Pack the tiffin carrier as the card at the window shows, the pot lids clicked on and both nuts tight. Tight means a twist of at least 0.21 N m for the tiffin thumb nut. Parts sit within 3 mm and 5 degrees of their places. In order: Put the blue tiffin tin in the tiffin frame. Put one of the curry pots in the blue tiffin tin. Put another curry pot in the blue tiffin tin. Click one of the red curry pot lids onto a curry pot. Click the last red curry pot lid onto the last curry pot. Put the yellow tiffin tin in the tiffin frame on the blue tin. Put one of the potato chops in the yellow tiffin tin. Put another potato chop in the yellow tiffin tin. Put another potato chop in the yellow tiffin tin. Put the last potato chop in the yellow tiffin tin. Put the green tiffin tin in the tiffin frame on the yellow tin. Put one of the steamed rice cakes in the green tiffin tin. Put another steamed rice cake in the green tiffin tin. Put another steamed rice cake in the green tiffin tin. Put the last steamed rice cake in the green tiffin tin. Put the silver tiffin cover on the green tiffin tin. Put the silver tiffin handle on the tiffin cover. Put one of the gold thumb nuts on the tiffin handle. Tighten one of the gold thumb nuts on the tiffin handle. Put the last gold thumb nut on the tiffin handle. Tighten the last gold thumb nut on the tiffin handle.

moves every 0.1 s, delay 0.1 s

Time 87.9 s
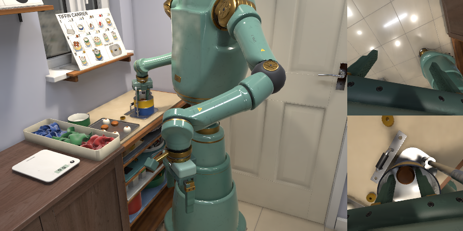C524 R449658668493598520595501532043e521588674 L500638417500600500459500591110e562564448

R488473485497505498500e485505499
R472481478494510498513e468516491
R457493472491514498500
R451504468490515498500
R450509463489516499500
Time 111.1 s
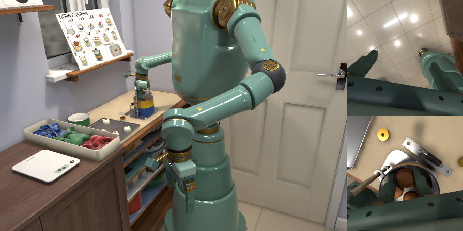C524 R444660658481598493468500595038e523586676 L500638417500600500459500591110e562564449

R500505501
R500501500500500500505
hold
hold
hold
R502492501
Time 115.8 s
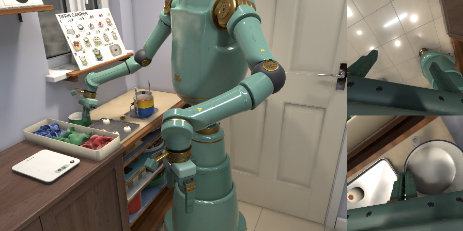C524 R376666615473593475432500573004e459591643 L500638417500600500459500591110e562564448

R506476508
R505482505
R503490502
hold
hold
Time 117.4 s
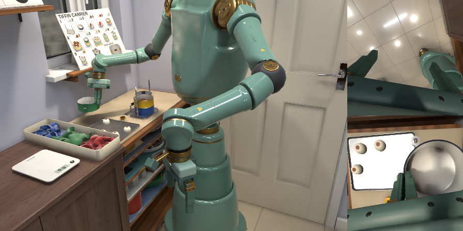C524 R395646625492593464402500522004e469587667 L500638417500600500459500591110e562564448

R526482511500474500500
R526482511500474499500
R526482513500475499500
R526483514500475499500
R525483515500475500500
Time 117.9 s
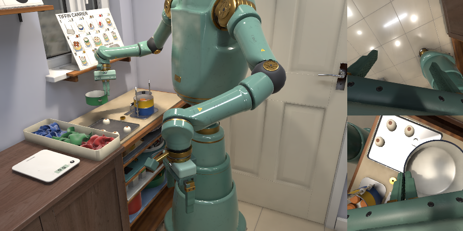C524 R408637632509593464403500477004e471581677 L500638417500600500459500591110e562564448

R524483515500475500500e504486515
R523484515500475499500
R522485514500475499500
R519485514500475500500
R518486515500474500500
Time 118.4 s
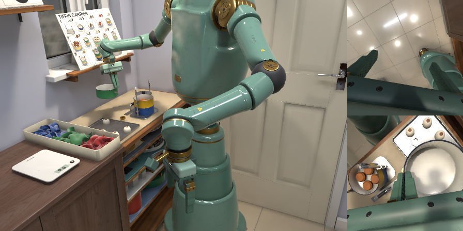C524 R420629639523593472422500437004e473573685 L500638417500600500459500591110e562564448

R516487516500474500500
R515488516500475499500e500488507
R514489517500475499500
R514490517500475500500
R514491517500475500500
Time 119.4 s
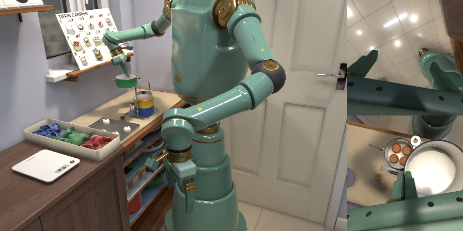C524 R435619657536593503507501400004e477561694 L500638417500600500459500591110e562564448

R511496518500476499500
R511497517500476500500
R510499516500475500500e513497505
R509502516501475500500e513497505
R508506516501477500500e514501503
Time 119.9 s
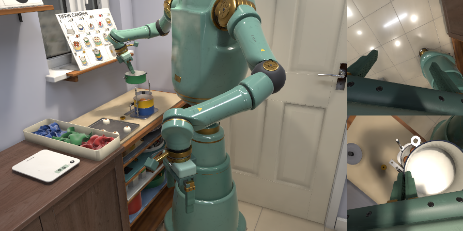C524 R440618666531593519550501414004e483560697 L500638417500600500459500591110e562564448

R507509514500479500500
R505510509500486500500
R503510503500494500500
R501507500
hold
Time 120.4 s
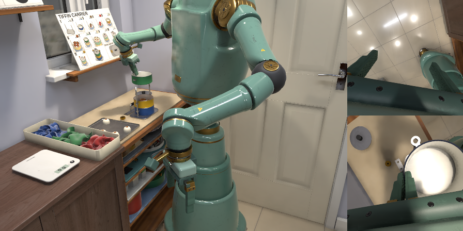C524 R443622671525593527571501429004e489564696 L501638417500600500459500591110e562564448

hold
hold
R501503499500500499500
R502508498500499499500
R501515498
R501519499
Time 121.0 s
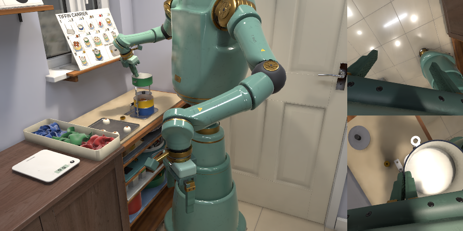C524 R443625671525593527571501430004e490567694 L500638417500600500459500591110e562564448

R501517501
R501513500e506515491
R500510500
R501508500
R501504500
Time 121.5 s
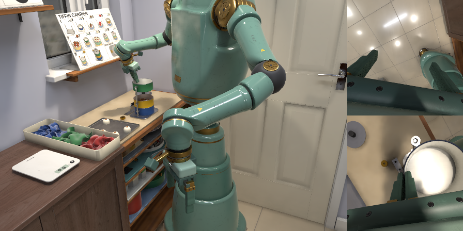C524 R443633671525593527571501430004e492574691 L500638417500600500459500591110e562564448

hold
hold
hold
R500508500
R500517500
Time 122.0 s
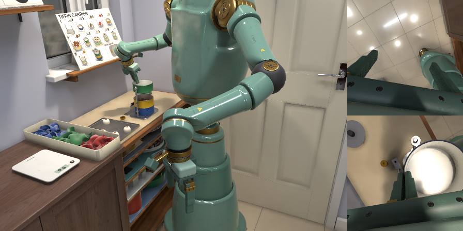C524 R443634671525593527571501430004e492575690 L500638417500600500459500591110e562564448

R500522500
R501522500e506518484
R501518500
R501512500
hold
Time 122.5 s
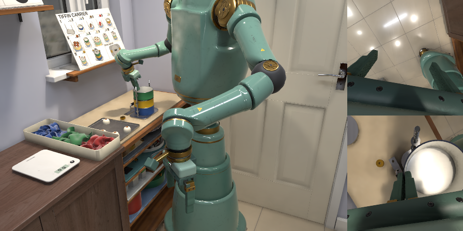C524 R443645671525593527571501430004e495582684 L500638417500600500459500591110e562564448

R501501500500500500516
hold
hold
hold
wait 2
R498492499
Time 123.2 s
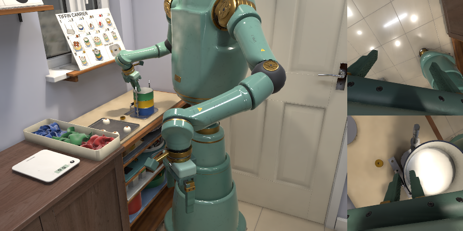C524 R443646671525593527571501430020e495583683 L500638417500600500459500591110e562564448

R495485496500501500500
R491480490499507500500
R487480484499516501500
R484489479498525502500
R483499477498533503536e480501494
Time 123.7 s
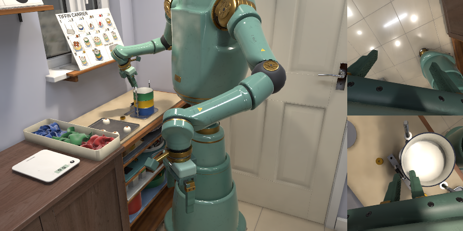C524 R438638664528594520555501417020e486578686 L500638417500600500459500591110e562564448

R482507477498536504500e486509488
R482510477498537504500e489512486
R481512477499537504500e492513485
R480513477500536504500e494514483
R480514478500536505500e496515482
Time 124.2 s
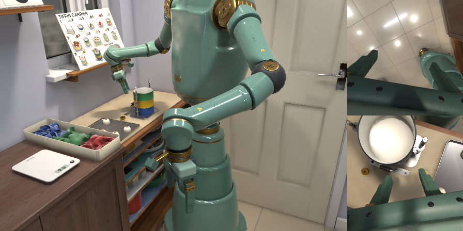C524 R430642653529596500498501400056e481582680 L500638417500600500459500591110e562564448

R480515478501536505500e498515481
R480516480502536505500e498514481
R479516481502536504500e498514480
R477516483503537504500e497514479
R476515483503537504500e495513478
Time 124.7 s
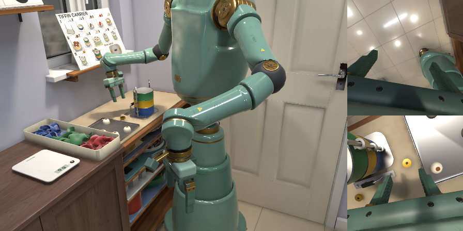C524 R419650642518597487438501422056e479590670 L500638417500600500459500591110e562564448

R477515483504536504500e495512477
R478516482504536503500
R479517482504536502500
R479519483505536502500
R481521486505532502500
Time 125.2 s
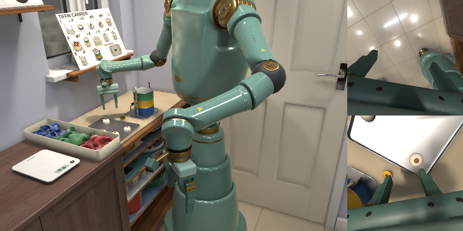C524 R406660632504599487401501483056e475596655 L500638417500600500459500591110e562564448

R485521488504527501500
R491518493502516501500
R496514497
R500507500
hold
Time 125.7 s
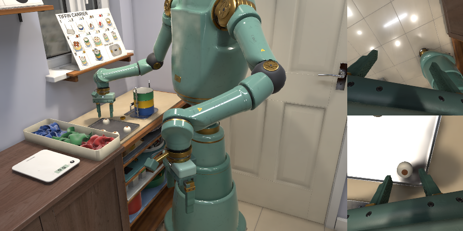C524 R402668628500599489400501509056e472597649 L500638417500600500459500591110e562564448

hold
R500500500
R500501500
R500504500
R500508499
R500513498
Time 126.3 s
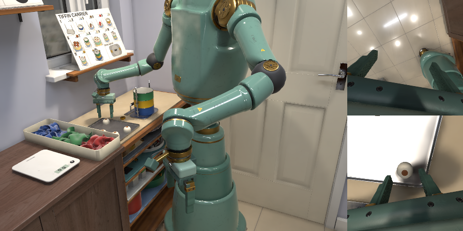C524 R402670628499599490400500508056e472597648 L500638417500600500459500591110e562564448

R500516498
R500513499
R500508499
hold
hold
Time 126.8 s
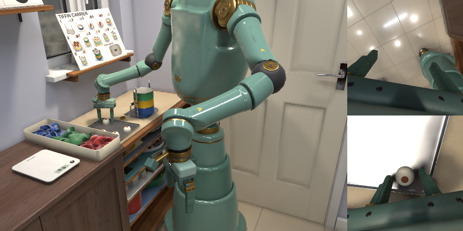C524 R402676627499599489400500508056e470597646 L500638417500600500459500591110e562564448

hold
R500500501500500500479
hold
hold
hold
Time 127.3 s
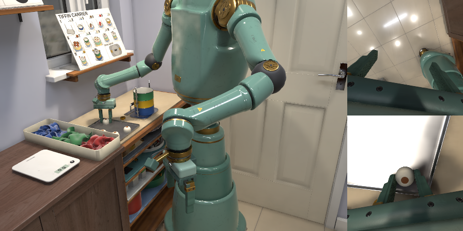C524 R402676627499599489400500508038e470597646 L500638417500600500459500591110e562564448

R500496499
R500490499
R501482500
R501475501
R501476501e506502502
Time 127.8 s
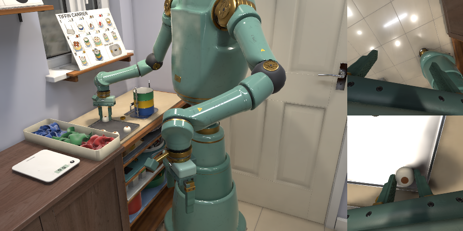C524 R402669627499599490400500508038e472597648 L500638417500600500459500591110e562564448

R500482500e503501500
R501490500
R500496501
hold
hold
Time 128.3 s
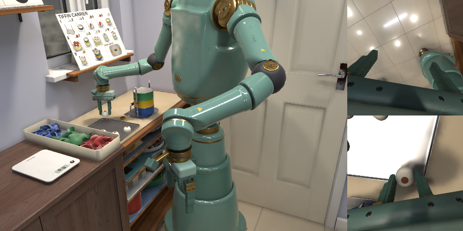C524 R402664628499599490400500508038e473598648 L500638417500600500459500591110e562564448

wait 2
R505496503500505500500
R512490508500511500500
R523481517500519500500
R533473525500525500500
R539468531500531499500e546505514
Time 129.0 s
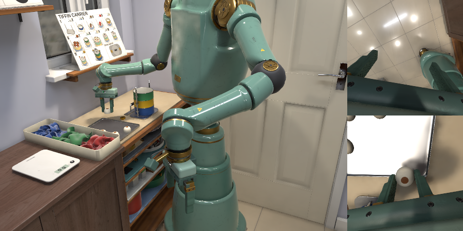C524 R408658633497599490404500528038e484600654 L500638417500600500459500591110e562564448

R542467533500534499500e547504510
R543466534500536499500e546502508
R544467534500536499500e545499506
R544473531500534499500e543497503
R544480527500531499500e542496500
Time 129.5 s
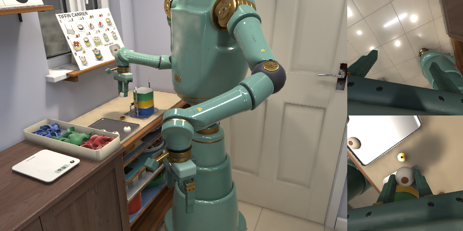C524 R427643648492599493433500574038e503600658 L500638417500600500459500591110e562564448

R539491521500525499500e537496495
R531501515500519499500
R518508508500511499500
R508510503
R502507501500501499500
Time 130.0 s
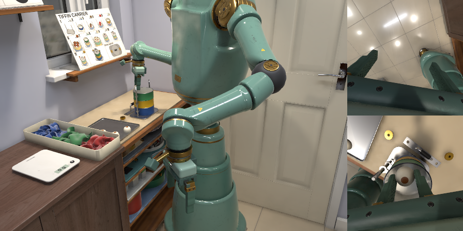C524 R444639659490599496467500595038e521599656 L501638417500600500459500591110e562564448

hold
hold
hold
R500506500
R500513499
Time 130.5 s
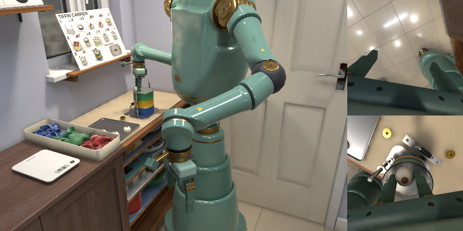C524 R445641659491599496468501595038e521599656 L500638417500600500459500591110e562564448

R501519500
R501522500
R501518500
R500510499
R500504500
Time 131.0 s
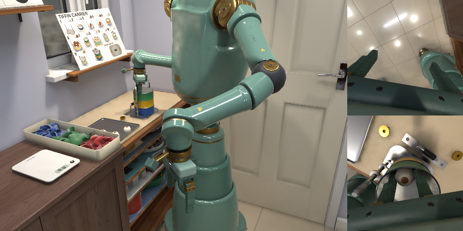C524 R445651659491600496468501595038e522599654 L500638417500600500459500591110e562564448

R500501500500500501505
R500500500
hold
hold
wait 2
R502492501
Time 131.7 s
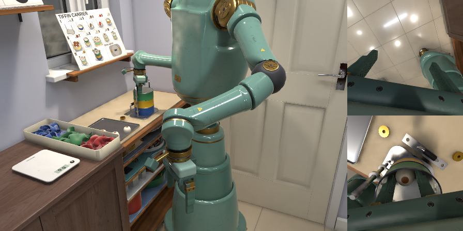C524 R445651658490599496468500595043e523599653 L500638417500600500459500591110e562564448

R503482501e501500500
R504470500500499500500e501499503
R504464496500497500500e500498507
R502471483499490501500e500498506
R497484469499483502513e498500500
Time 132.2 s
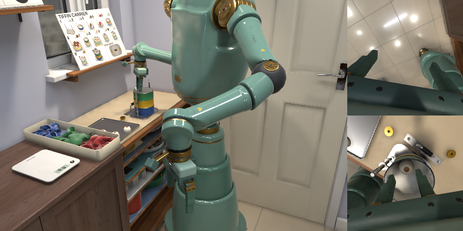C524 R447637656489599495462500593043e523598655 L500638417500600500459500591110e562564448

R484498458498480503500e486505495
R471507452498480503500e473510491
R463513450498481503500e464512487
R461517450498483503500e461511484
R460522452498485502500e461509484
